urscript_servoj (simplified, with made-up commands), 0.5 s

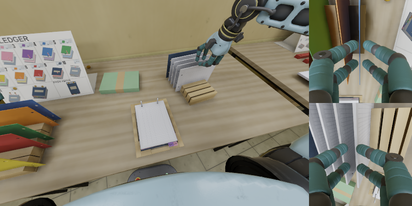R joints -29 121 41 104 -70 74 24, 506 -310 177, 31 5 -95, -94 -15 -32, 12, tips 18 -27 132, 19 1 127, -19 1 127, -19 -27 131. L joints -11 116 16 86 -64 95 6, 426 485 180, 0 0 -100, 100 4 0, 6, tips 19 12 131, 19 -11 131, -19 -11 131, -19 11 131. Torso joints 605. Base. Camera 125 -13 446, 58 -10 -80, -18 -98 0
right: servoj([-0.5110, 2.1053, 0.7209, 1.8151, -1.2201, 1.2899, 0.4206])
right: rq_move(227)
right: set_thumb([0.018, -0.027, 0.132])
right: set_index([0.019, 0.001, 0.127])
right: set_middle([-0.019, 0.001, 0.127])
right: set_ring([-0.019, -0.027, 0.131])
left: servoj([-0.1876, 2.0275, 0.2714, 1.5073, -1.1249, 1.6536, 0.1006])
left: rq_move(240)
left: set_thumb([0.019, 0.012, 0.131])
left: set_index([0.019, -0.011, 0.131])
left: set_middle([-0.019, -0.011, 0.131])
left: set_ring([-0.019, 0.011, 0.131])
set_torso([0.605])
set_base([0.000, 0.000, 0.0000])

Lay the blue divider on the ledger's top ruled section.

right: servoj([-0.5145, 2.1004, 0.7150, 1.8242, -1.2298, 1.2767, 0.4258])
right: rq_move(226)
right: set_ring([-0.019, -0.026, 0.132])
left: servoj([-0.1812, 2.0200, 0.2653, 1.5170, -1.1309, 1.6506, 0.1046])
left: set_middle([-0.019, -0.012, 0.131])
set_base([0.000, 0.000, -0.0001])
